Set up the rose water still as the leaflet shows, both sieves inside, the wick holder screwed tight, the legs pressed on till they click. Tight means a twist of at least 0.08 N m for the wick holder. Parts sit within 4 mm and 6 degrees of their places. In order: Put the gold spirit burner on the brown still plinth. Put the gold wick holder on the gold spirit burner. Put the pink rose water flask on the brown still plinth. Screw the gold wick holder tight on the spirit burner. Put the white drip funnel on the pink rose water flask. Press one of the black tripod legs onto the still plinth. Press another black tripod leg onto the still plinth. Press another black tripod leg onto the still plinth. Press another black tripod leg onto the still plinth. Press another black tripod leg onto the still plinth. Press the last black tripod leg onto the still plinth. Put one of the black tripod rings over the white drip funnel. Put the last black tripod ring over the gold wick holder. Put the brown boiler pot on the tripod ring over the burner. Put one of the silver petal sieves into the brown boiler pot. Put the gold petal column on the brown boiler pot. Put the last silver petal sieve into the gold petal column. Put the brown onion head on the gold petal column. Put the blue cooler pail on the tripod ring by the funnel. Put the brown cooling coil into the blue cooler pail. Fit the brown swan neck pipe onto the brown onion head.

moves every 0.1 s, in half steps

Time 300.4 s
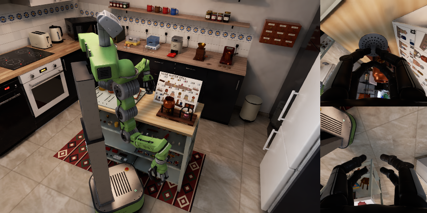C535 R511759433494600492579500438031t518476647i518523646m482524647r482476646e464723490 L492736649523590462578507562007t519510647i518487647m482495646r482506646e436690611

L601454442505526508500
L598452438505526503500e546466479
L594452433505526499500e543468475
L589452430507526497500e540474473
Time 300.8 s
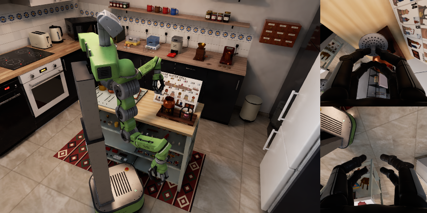C535 R511759433494600492579500438031t518476647i518523646m482524647r482476646e464723490 L511726635514592463588506547007t519510647i518487647m482495646r482506646e447683610

L587454426508526495500e542476469
L589462423508530495500e546476470
L585474425508532495500e548480471
L571504438505522496500e538500472
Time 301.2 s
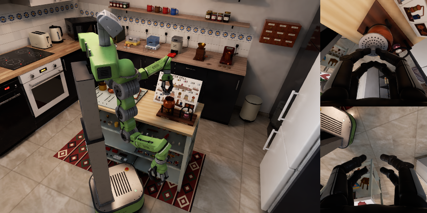C535 R511759433494600492579500438031t518476647i518523646m482524647r482476646e463723491 L528718619508594466596501528007t519510647i518487647m482495646r482506646e458678606

L553530455502510497500
L530544478
L512540496
L500528504
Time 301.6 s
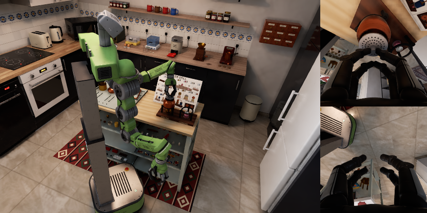C535 R511759433494600492579500438031t518476647i518523646m482524647r482476646e463723491 L534726614508594466597501525007t519510647i518487647m482495646r482506646e462681604

hold
L501506505
hold
hold
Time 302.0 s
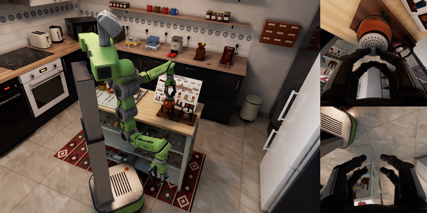C535 R511759433494600492579500438031t518476647i518523646m482524647r482476646e464723490 L533726614509594466597500526007t519510647i518487647m482495646r482506646e461682604

L503506502
L503510502497500501500
L503514502
L502514504
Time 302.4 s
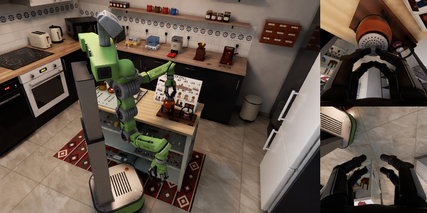C535 R511759433494600492579500438031t518476647i518523646m482524647r482476646e463723490 L534728614509593465597501526007t519510647i518487647m482495646r482506646e462683604

L502514504
L501516503
L502516504
L502516504
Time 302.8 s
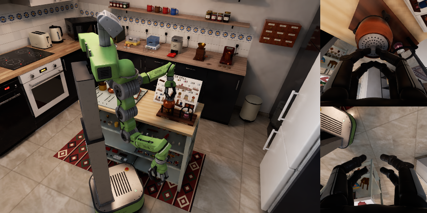C535 R511759433494600492579500438031t518476647i518523646m482524647r482476646e464723490 L534730614509593465597501526007t519510647i518487647m482495646r482506646e461684604

L502514504
L501514503
L502514504
L502514504
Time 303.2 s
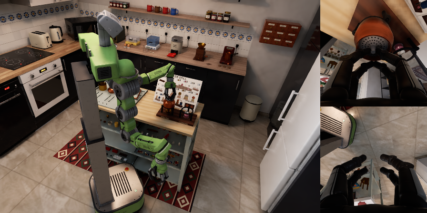C535 R511759433494600492579500438031t518476647i518523646m482524647r482476646e463723490 L534732614509593465597501526007t518510647i518487647m482495646r482506646e461685604

L502510504
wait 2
L502508504
L502506504t500488494i500518492m500516492r500485492
Lt500496499i500507498m500506498r500495498
L501506503t500501500i500499500m500499500r500501500
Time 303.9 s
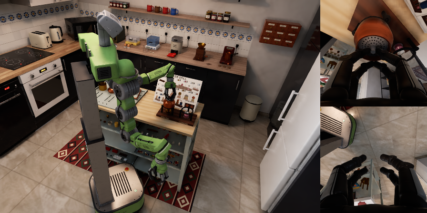C535 R511759433494600492579500438031t518476647i518523646m482524647r482476646e464723490 L534732614509593465597501526008t518510647i518486647m482495646r482507646e461685604

Lt500501500i500499500m500499500r500501500
Lt500502500i500499500m500498500r500501500
Lt500502500i500498500m500498500r500502500
Lt500505500i500495500m500493500r500507500
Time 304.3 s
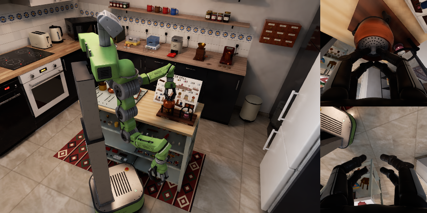C535 R511759433494600492579500438031t518476647i518523646m482524647r482476646e464723490 L534733614509593465597501526013t518513647i518484647m482492646r482509646e461685603

L502502504t500506499i500494499m500490500r500509500
Lt500504499i500497499
Lt500502500i500501500
L502500504i500502500m500497500
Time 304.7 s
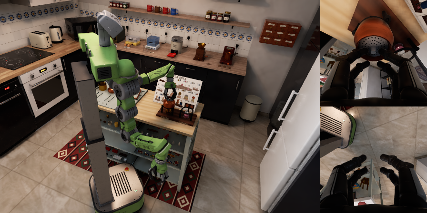C535 R511759433494600492579500438031t518476647i518523646m482524647r482476646e464723490 L534733614509593465597501526021t518518646i518481646m482483646r482517646e461685604

L501478505
L495456511t500503500i500497500m500496500r500504500
L474448536502496501500t500508500i500491500m500491500r500510500
L446456561501492503500t500514500i500486500m500486500r500515500
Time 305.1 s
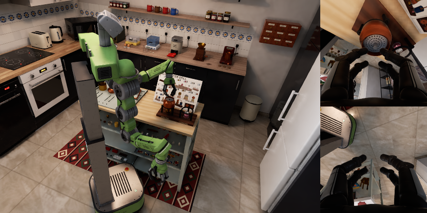C535 R511759433494600492579500438031t518476647i518523646m482524647r482476646e463723490 L530724618509594466596500528030t518523647i518477647m482478646r482522646e460682604

L426472584504482505500t500517500i500483500m500482500r500518500
L416490596505472508500t500518500i500482500m500481500r500519500
L412504603505468510500t500518500i500481500m500481500r500519500
L410510602504470509500t500515500i500483500m500483500r500516500
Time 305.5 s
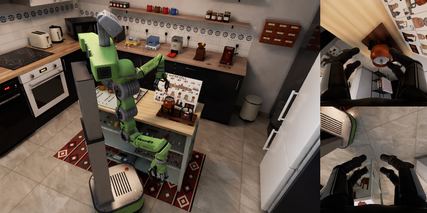C535 R511759433494600492579500438031t518476647i518523646m482524647r482476646e463723490 L512721637511595471589503545073t518545647i518456647m482456647r482544647e451679608

L407514598505472508500m500489500
L405516594506474509500
L401516590506474509500
L396518586505474508500r500501500
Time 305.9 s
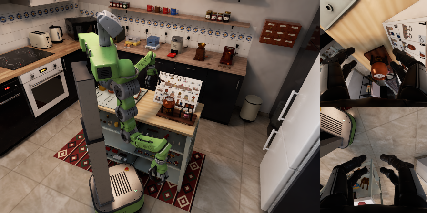C535 R511759433494600492579500438031t518476647i518523646m482524647r482476646e464723490 L492723656513597477578505562088t518552647i518448647m482448647r482551646e442679612

L392520582505474508500
L388520577505472510500
L386520569505472510500
L384522563504474509500
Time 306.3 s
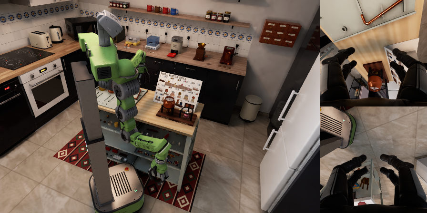C535 R511759433494600492579500438031t518476647i518523646m482524647r482476646e464723490 L469726670512598482565506576088t518552647i518448647m482448647r482552646e433680614

L382524559505474508500
L380524555505472508500
L379524553504474509500
L377524552504474509500
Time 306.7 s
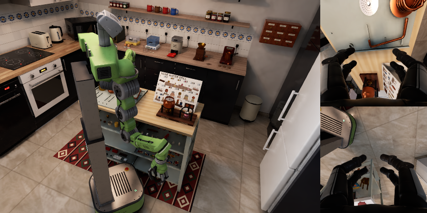C535 R511759433494600492579500438031t518476647i518523646m482524647r482476646e464723490 L443730681510599487549507587088t518552647i518448647m482448647r482552646e425682617

L377526552504476509500
L377524552506476509500
L377524549506476509500
L376526546505478508500
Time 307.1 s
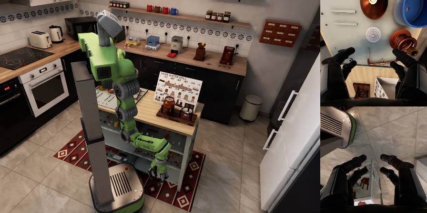C535 R511759433494600492579500438031t518476647i518523646m482524647r482476646e464723490 L418734690507599492533506594088t518552647i518448647m482448647r482552646e417683621

L376526546505478508500
L374526545505478508500
L374526545508478507500
L374530545508476507500
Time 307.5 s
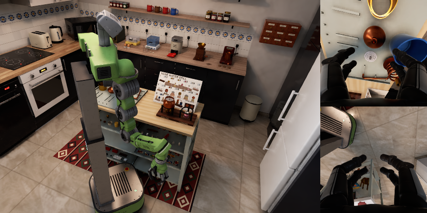C535 R511759433494600492579500438031t518476647i518523646m482524647r482476646e464723490 L392738698505600495517504598088t518552647i518448647m482448647r482552646e408684628

L376534546506472509500
L381538545508472510500
L393546540506480509500
L414552534
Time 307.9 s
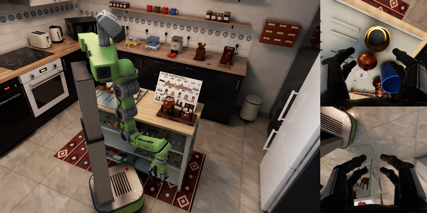C535 R511759433494600492579500438031t518476647i518523646m482524647r482476646e464723490 L368746706500600498501502600088t518552647i518448647m482448647r482552646e397683637

L445554525
L475550515
L492534509
hold
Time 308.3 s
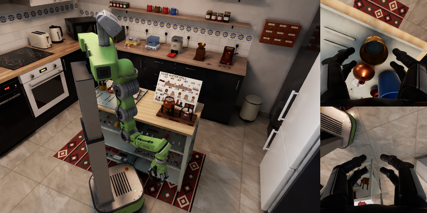C535 R511759433494600492579500438031t518476647i518523646m482524647r482476646e464723490 L363753708500600499501501600088t518552647i518448647m482448647r482552646e393683640

hold
hold
L501526505
L501544505
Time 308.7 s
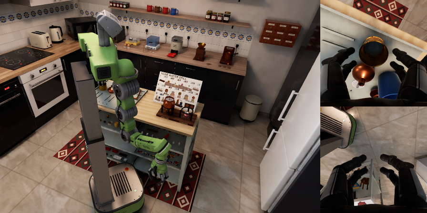C535 R511759433494600492579500438031t518476647i518523646m482524647r482476646e464723490 L363756708500600499501501600088t518552647i518448647m482448647r482552646e393684640

L501548505
L500540507
L500526507
hold
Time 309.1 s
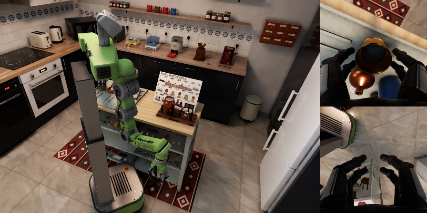C535 R511759433494600492579500438031t518476647i518523646m482524647r482476646e464723490 L363762708500600499501501600088t518552647i518448647m482448647r482552646e393685641

hold
Lt500497500i500502500m500503500r500497500
Lt500491500i500508500m500508500r500491500
Lt500488500i500512500m500512500r500488500
